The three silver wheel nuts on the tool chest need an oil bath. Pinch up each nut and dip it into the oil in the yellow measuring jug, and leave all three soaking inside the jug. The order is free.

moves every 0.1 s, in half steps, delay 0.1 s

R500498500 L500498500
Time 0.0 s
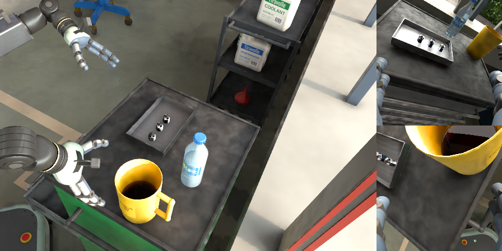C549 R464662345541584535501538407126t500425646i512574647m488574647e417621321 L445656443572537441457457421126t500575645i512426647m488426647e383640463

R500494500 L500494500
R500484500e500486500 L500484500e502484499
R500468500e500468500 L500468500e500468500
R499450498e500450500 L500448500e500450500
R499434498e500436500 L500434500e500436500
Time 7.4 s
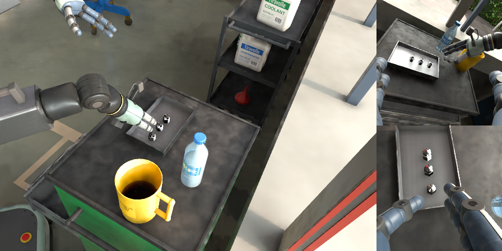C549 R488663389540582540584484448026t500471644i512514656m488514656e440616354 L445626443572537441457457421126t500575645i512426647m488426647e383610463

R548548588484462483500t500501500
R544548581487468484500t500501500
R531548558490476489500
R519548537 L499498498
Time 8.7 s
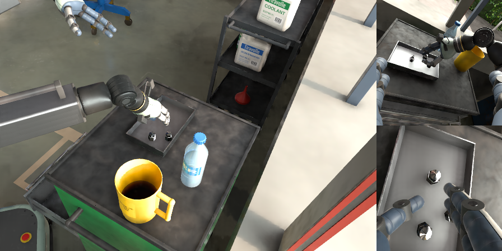C549 R498676406539583540592469475025t500472644i512514656m488514656e451628370 L445626443572537441457457421126t500575645i512426647m488426647e383610463

R507492492474466484500
R509492491471462484500
R506492490469462484500
R506494490469462484500
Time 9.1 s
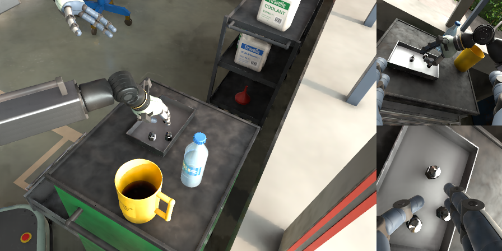C549 R499675405539585536591460496025t500472644i512514656m488514656e453626372 L445626443572537441457457421126t500575645i512426647m488426647e383610463

R506494490469462484500
R506494490469462484500
R506494490468462483500
R508496489468462483500
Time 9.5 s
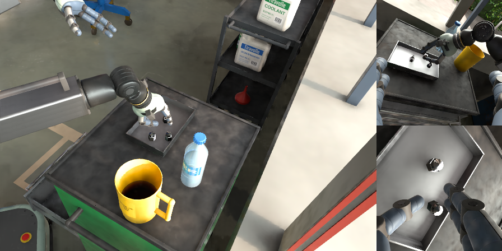C549 R500675403539587530586454522025t500472644i512514656m488514656e453624374 L445626443572537441457457421126t500575645i512426647m488426647e383610463

R508498489468460483500
R506500490469460484500
R506502490469462484500
R506502490469462484500
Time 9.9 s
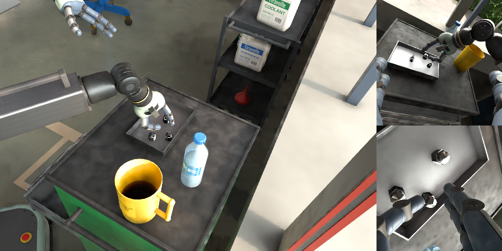C549 R501675401542588524574452547025t500472644i512514656m488514656e453623375 L445626443572537441457457421126t500575645i512426647m488426647e383610463

R507504492468462483500
R507504492468462483500
R504504491469462484500
R506504490469462484500
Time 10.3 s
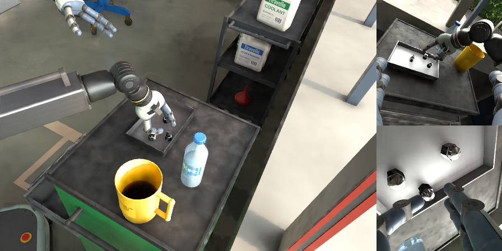C549 R502675400545587518558456568025t500472644i512514656m488514656e453624377 L445626443572537441457457421126t500575645i512426647m488426647e383610463

R506504490472466485500
R504504491475470486500
R503502492479476491500
R502502495485480492500
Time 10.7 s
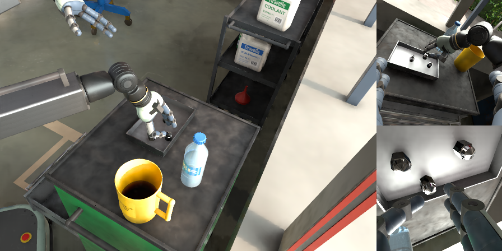C549 R503676398549586513540464584025t500472644i512514656m488514656e451626378 L445626443572537441457457421126t500575645i512426647m488426647e383610463

R503500496
hold
hold
hold
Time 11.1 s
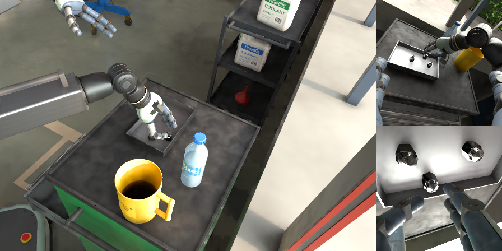C549 R504677398551585512532469589025t500472644i512514656m488514656e451627379 L445626443572537441457457421126t500575645i512426647m488426647e383610463

hold
R501516497
R501532497
R501544497
R502542499
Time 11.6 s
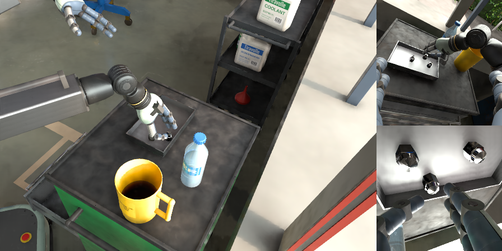C549 R504679398551585512532469590025t500472644i512514656m488514656e451628378 L445626443572537441457457421126t500575645i512426647m488426647e383610463

R502530499
hold
R499504498
hold
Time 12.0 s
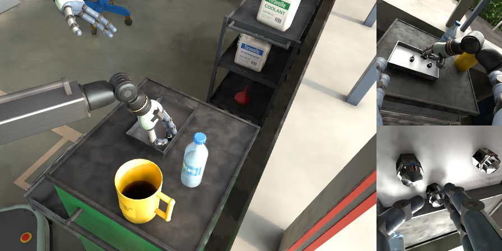C549 R504684398551585512532469590025t500472644i512514656m488514656e451633378 L445626443572537441457457421126t500575645i512426647m488426647e383610463

hold
hold
Rt500509501
Rt500508502
Rt500508501
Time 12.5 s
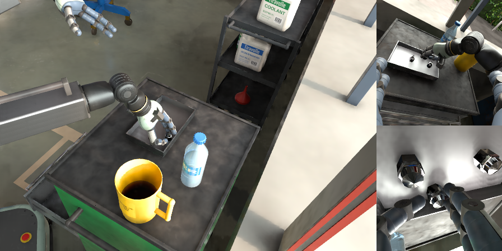C549 R504684398551585512532469590021t500476644i512514656m488514656e451633378 L445626443572537441457457421126t500575645i512426647m488426647e383610463

Rt500510500
Rt500512498
Rt500514496
Rt500515495m500498500
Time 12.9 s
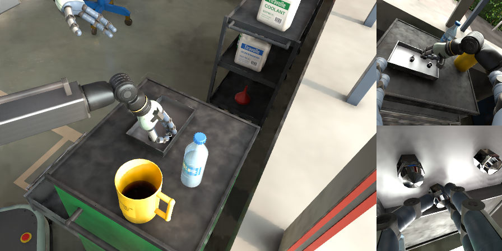C549 R504684398551585512532469590013t500485645i512516657m488516657e451633378 L445626443572537441457457421126t500575645i512426647m488426647e383610463

Rt500515494i501496499m499495499
Rt500514494i502495499m498493499
Rt500514494i502493499m497491498
Rt500514494i503491499m497489498
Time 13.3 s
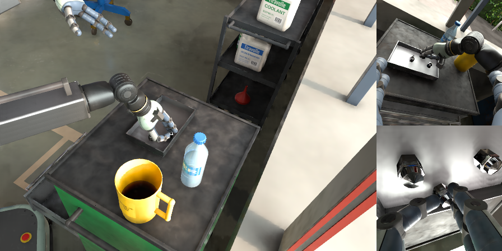C549 R504684398551585512532469590010t500493643i512520657m488521657e451633378 L445626443572537441457457421126t500575645i512426647m488426647e383610463

hold
hold
R500476500
R499454498
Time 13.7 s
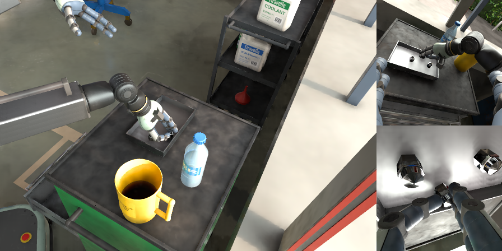C549 R504684398551585512532469590010t500495643i512521658m488522657e451633378 L445626443572537441457457421126t500575645i512426647m488426647e383610463

R497424490500502500500
R492406477501504502500
R489394454503510505500
R483388432505514509500
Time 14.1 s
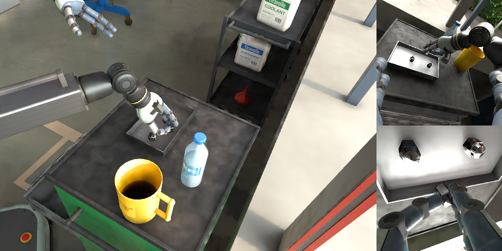C549 R503673396551585511533469589010t500495644i512521658m488522657e451625378 L445626443572537441457457421126t500575645i512426647m488426647e383610463

R479388416506518512500
R477390408507520514500
R475396400509522518500
R472406395510526519500
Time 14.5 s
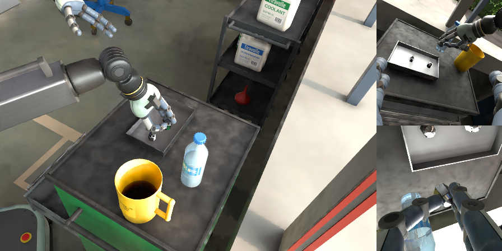C549 R500657383546588510543468585010t500495644i512521658m488522657e450610369 L445626443572537441457457421126t500575645i512426647m488426647e383610463

R472422386512532523500
R471438384513536525500
R472456386514538527500
R472472391515538528500
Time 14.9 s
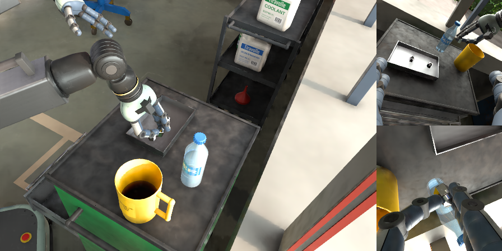C549 R496645366537592509560469574010t500495644i512521658m488523657e450597355 L445626443572537441457457421126t500575645i512426647m488426647e383610463

R474486394515538528500
R477494399514538527500
R477498408513536525500
R481500420511532521500
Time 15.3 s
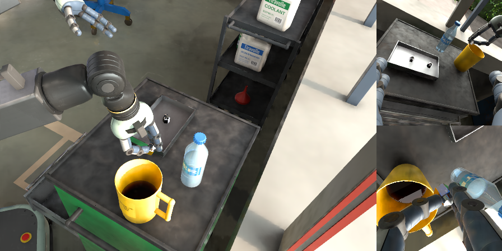C549 R491643350525596510578473557010t500495644i512521658m488523657e453592340 L445626443572537441457457421126t500575645i512426647m488426647e383610463

R484500436509526518500
R488500452507520514500
R492500468
hold
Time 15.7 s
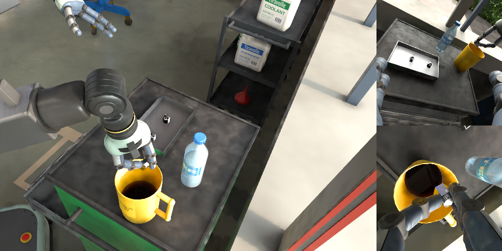C549 R489643340518598512587479544010t500495644i512521658m488523657e455592330 L445626443572537441457457421126t500575645i512426647m488426647e383610463

hold
hold
hold
R500520496498500505500
R503542492498500513500
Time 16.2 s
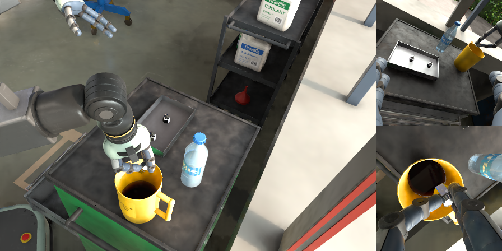C549 R488643339517598513588480543010t500495644i512521658m488523657e455592328 L445626443572537441457457421126t500575645i512426647m488426647e383610463

R506566495496500518500
R511576499497500520500
R510584502498500517500
R506584503498500514500
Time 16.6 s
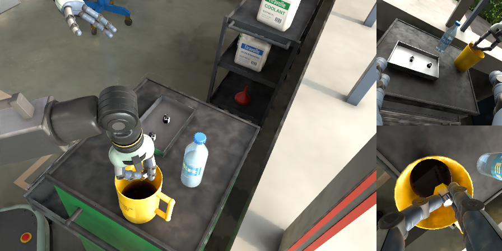C549 R489652338509599511589487543010t500495644i512521658m488523657e460598328 L445626443572537441457457421126t500575645i512426647m488426647e383610463

R504582503
R501580502
R500578500
R500574500
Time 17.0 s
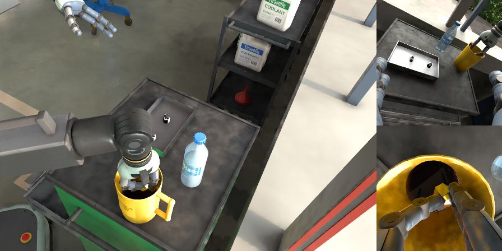C549 R490665338503599510590493543010t500495644i512521658m488523657e464609329 L445626443572537441457457421126t500575645i512426647m488426647e383610463

R500564500
R500550500
R500534500
hold
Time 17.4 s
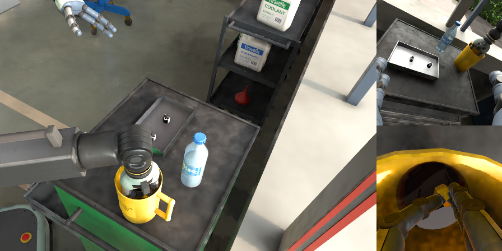C549 R490676338503599510590493543009t500495644i512521658m488523657e464618329 L445626443572537441457457421126t500575645i512426647m488426647e383610463

hold
hold
hold
hold
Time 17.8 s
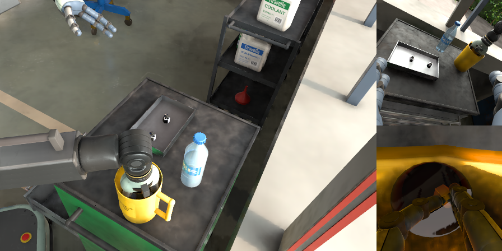C549 R490678338503599510590493543009t500495644i512521658m488523657e464620329 L445626443572537441457457421126t500575645i512426647m488426647e383610463

Rt500489503i500499500m500499500
Rt500487503i500499500m500499500
Ri500501500m500499500
Rt500495500i500501500m500501500
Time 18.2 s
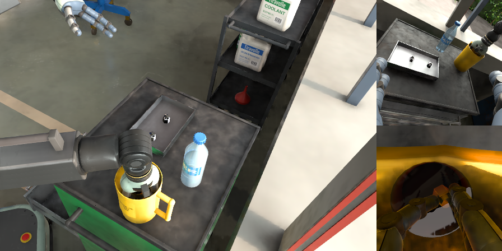C549 R490678338503599510590493543016t500488645i512520658m488522657e464620329 L445626443572537441457457421126t500575645i512426647m488426647e383610463

R497498499t500502498
Rt500506498
Ri500502500
Rt500503499
